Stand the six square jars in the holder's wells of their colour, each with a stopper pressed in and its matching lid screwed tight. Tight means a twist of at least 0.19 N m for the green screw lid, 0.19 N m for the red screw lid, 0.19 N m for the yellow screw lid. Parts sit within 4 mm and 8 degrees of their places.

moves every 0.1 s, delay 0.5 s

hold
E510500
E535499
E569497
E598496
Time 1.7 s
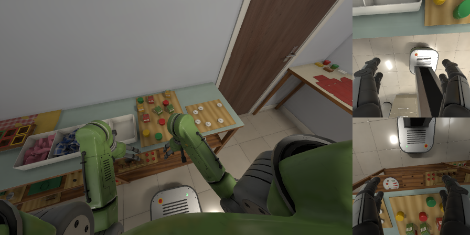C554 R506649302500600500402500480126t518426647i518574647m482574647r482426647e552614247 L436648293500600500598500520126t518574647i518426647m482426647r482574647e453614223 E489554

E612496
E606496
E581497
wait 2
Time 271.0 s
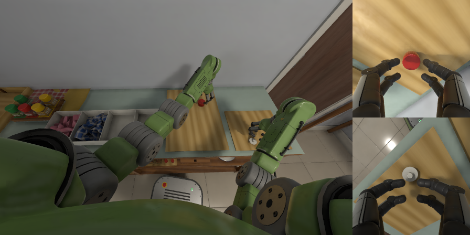C558 R614653314500600500422500562021t518482631i518519631m482518630r482482630e568614256 L546649380505600507435498576047t519532646i518468646m482468646r482531646e498596313 E509557

R496502500501480499500 L499515500
R495503501502473499500 L499515499t500498500i500502500m500502500r500498500
R494505501502473499500 L499512499500500500500t500492500i500508500m500508500r500492500
R496506501502478499500 L499507499t500488500i500512500m500512500r500489500
R497510500501488500500 Lt500488500i500511500m500512500r500489500
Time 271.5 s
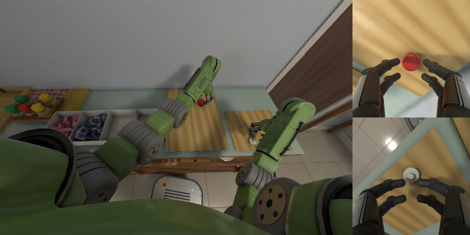C558 R614654314501600501417500556021t518482631i518519631m482518630r482482630e568614256 L546651381503600505435498576047t519532646i518468646m482468646r482531646e499594314 E509557

R498514499500496500500t500503500i500497500m500498500r500503500 L498501498t500499500i500501500m500501500r500499500
R499512499t500505500i500495500m500495500r500505500 Lt500495497i500508497m500507497r500493497
R499508499t500505500i500495500 L498500498t500490495i500516494m500514494r500486494
Rt500504500i500495500m500495500r500505500 L496492499500498500500t500486495i500520493m500519493r500481493
R499500499t500503500i500495500m500495500r500505500 L491483499500494500500m500517494r500482494
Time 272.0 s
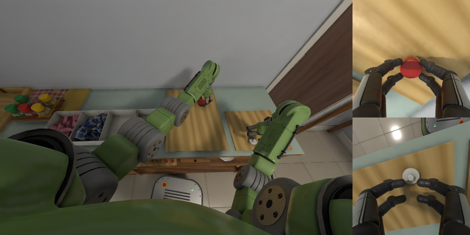C558 R612657315501600503402500519021t518482631i518519631m482518630r482482630e566616254 L546657381503600505435498576033t519524647i518475647m482476647r482525647e500594314 E509557

Rt500499499i500498499m500498499r500502499 L476475501500483500500r500483495
R498498499t500502497i500493496m500495497r500505497 L459473502500471500500t499488496
R497492501500499500500t500505495i500489493m500492494r500508494 L448475504500461500500
R493484504500497500500t500507495i500489493m500491494r500509494 L443481505499456500500
R483477515500492500500t500508496i500488494m500492496r500508496 L440483505499455500500
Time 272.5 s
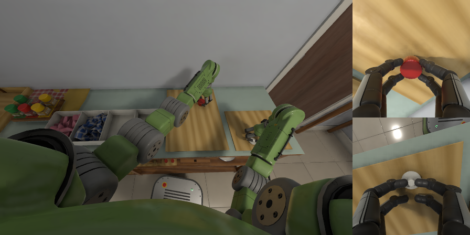C558 R612661315501600503402500519010t518487631i518514631m482512630r482488630e566618253 L544653381503600505432498573031t519523646i518476646m482477646r482523645e499595314 E509557

R471475526500486500500t500508497m500494498r500506498 L440483505499455500500
R463478534500481500500 L441483505499455500500
R459483538500479500500 L441484505499455501500
R457486539501479500500 L440484505499454501500
R457486538501479500500 L440483505499454500500
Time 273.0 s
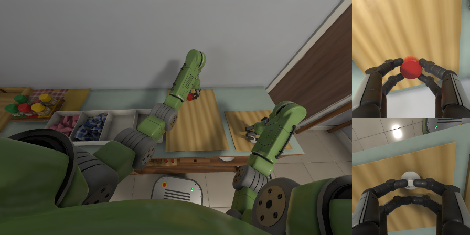C558 R609655318501600503401500513008t518487629i518512630m482506626r482494626e566615255 L518642383500600506401499512031t519523646i518476646m482478646r482523645e486604314 E509557

R456486537500478501500 L440483505499455500500
R455486536501478501500 L441483504499455501500
R453486534501478501500 L441483504500455501500
R452486532501478500500 L442483505500456500500
R451486530501478500500 L443485505500457500500
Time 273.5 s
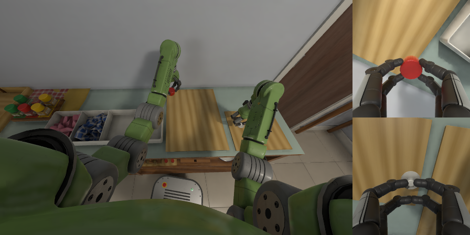C558 R588646338500600503403501475008t518488630i518512630m482506627r482494628e563607267 L487633386497600504426500433031t519523646i518476646m482478646r482523645e471600315 E509557

R450486527501478501500 L447488504500460501500
R448486524501478501500 L462497501500471501500
R447486522501478501500 L479503500500483500500
R447486520501478501500 L491503499500492500500t499490497i500517495m500513496r500487497
R447486518501478501500 Lt499492498i500513496m500510497r500490498
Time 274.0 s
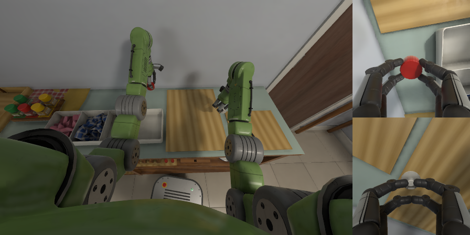C558 R562639357499600502422500438008t518488630i518512630m482506627r482494628e556599282 L455625389496600499501499400031t519523646i518476646m482478646r482523645e456589317 E509557

R446486517501478501500 L501499498
R446487516501478501500
R447489515501479501500
R452492514502481501500
R465498510502486501500
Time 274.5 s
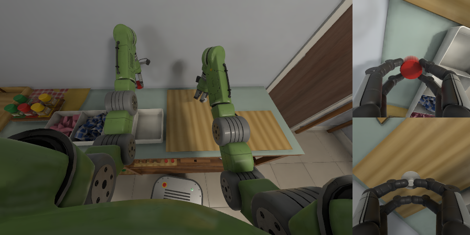C558 R533632369498600500454499411008t518488630i518512630m482506627r482494628e545590294 L444625390496600497531499405031t519523646i518476646m482478646r482523646e451588319 E509557

R481504505501492501500
R494504502
hold
hold
R501500498501500500500
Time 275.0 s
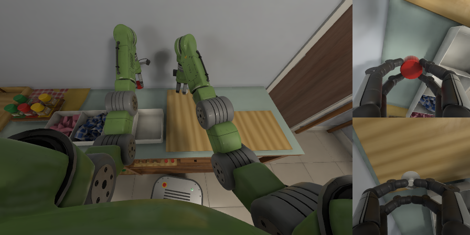C558 R507628377497600500488499401008t518488630i518512630m482506627r482494628e531580304 L444625390496600497531499405032t519524646i518476646m482478646r482523646e451589319 E509557

hold
hold
hold
hold
R503499498 L502499498
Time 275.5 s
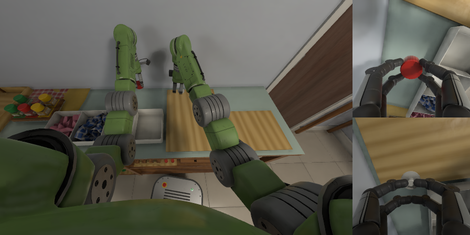C558 R505629378497600500490500400008t518488630i518512630m482506627r482494628e530580305 L444625390496600497531499405032t519524646i518476646m482478646r482523646e451589319 E509557

R504499498 L504498498
hold
hold
hold
hold
B499503500
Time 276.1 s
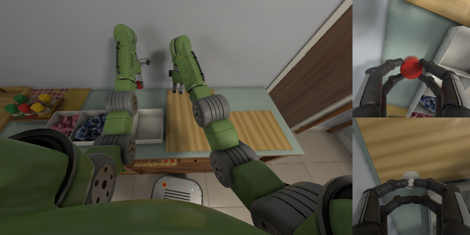C558 R505629378497600500491500400008t518488630i518512630m482506627r482494628e530581304 L444625390496600497531499405032t519524646i518476646m482478646r482523646e451588319 E509557

L501499498 B498508500
B498512500
Lt499491497i501513496m501509498r501489497 B497516500
B496520500
B495524499
B494527499
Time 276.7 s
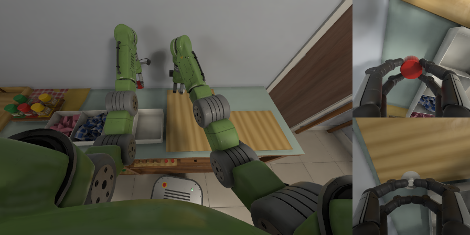C558 R505629378497600500490500400008t518488630i518512630m482506627r482494628e529581304 L444625390496600497531499405032t519524646i518476646m482478646r482523646e450588319 E509557

B493531500
B493534500
B492538499
B491541499
B491545500
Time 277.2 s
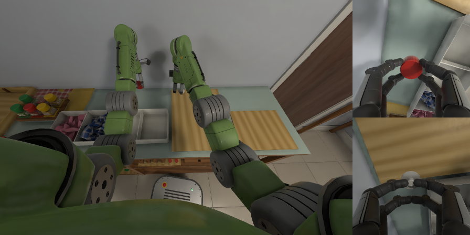C558 R505629378497600500490500400008t518488630i518512630m482506627r482494628e528581304 L444625390496600497531499405032t519523646i518476646m482477646r482523646e449588318 E509557

Ri500487493 B490547500
B489550499
B489552499
B489555499
B488557500
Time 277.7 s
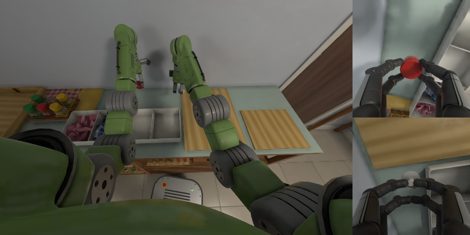C558 R505629378497600500490500400008t518488630i518512630m482506627r482494628e527581304 L444625390496600497531499405032t519523646i518476646m482477646r482523646e448588319 E509557

B487559499
B487560499
B487561499
B487563500
B486564499
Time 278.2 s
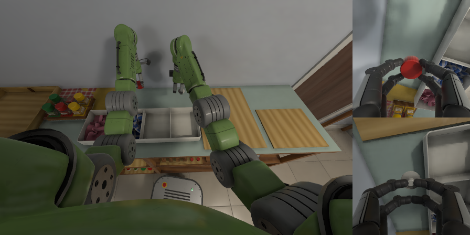C558 R505629378497600500490500400008t518488630i518512630m482506627r482494628e527581304 L444625390496600497531499405032t519523646i518476646m482477646r482523646e448589319 E509557

B486565499
B486565499
B487565499
B487565499
B486565499
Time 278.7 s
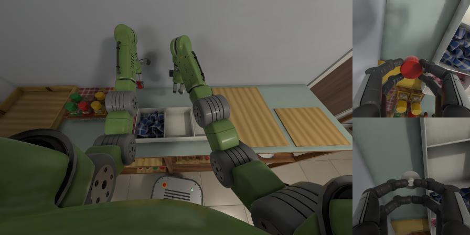C558 R505629378497600500490500400008t518488630i518512630m482506627r482494628e527581304 L444625390496600497531499405032t519523646i518476646m482477646r482523646e448588319 E509557

B486564499
B487563500
B487562500
B487562499
B487560499
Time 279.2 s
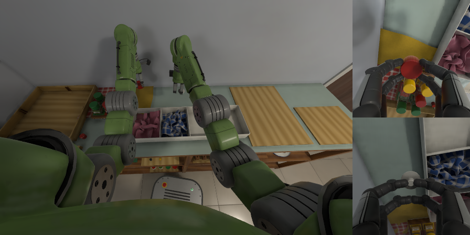C558 R505629378497600500490500400008t518488630i518512630m482506627r482494628e527581304 L445625390496600497531499405032t519523646i518476646m482477646r482523646e448588319 E509557

B488558499
B488556499
B489553499
B489551500
B490548500
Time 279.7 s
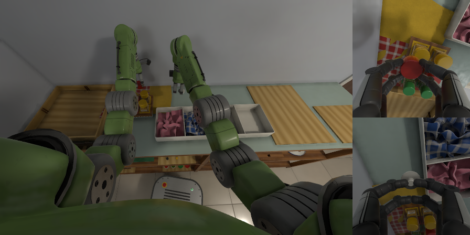C558 R505629378497600500490500400008t518488630i518512630m482506627r482494628e527581304 L445625390496600497531499405032t519523646i518476646m482477646r482523646e448588319 E509557

B490546499
B491543499
B492540500
B492536500
B493532499
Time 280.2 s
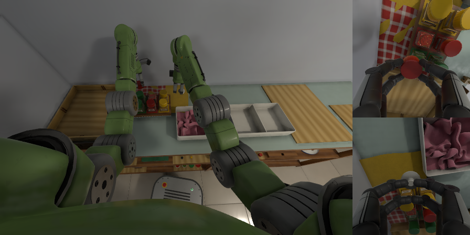C558 R506629378497600500490500400008t518488630i518512630m482506627r482494628e528581304 L445625390496600497531499405032t519523646i518476646m482477646r482523646e449588319 E509557

B494529499
B495525500
B495522500
B496518500
B497514500
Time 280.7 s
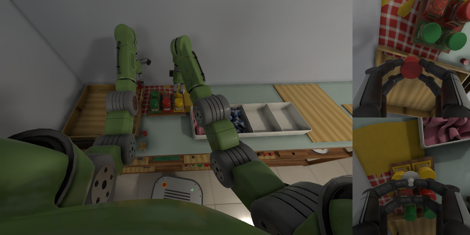C558 R506629378497600500490500400008t518488630i518512630m482506627r482494628e530581304 L445625390496600497531499405032t519523646i518476646m482477646r482523646e451588319 E509557

B498509500
B499506500
hold
hold
hold
